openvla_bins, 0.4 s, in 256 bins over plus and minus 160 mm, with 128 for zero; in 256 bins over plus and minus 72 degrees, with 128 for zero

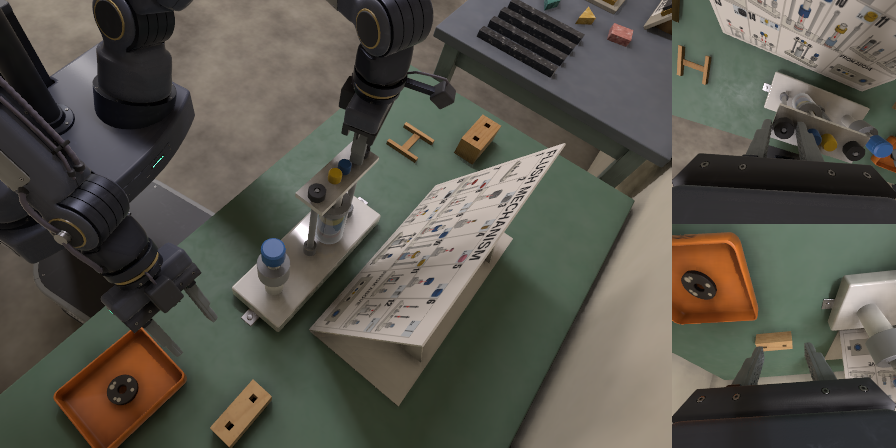R -208 152 636, 34 75 57, 63 -64 45, 55. L 41 -121 697, -11 50 86, -39 77 -50, 33. Base. Camera 758, 11 -51 -86

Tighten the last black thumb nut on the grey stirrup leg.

128 128 128 128 128 128 128 128 129 128 135 95 73 77 128 128 128
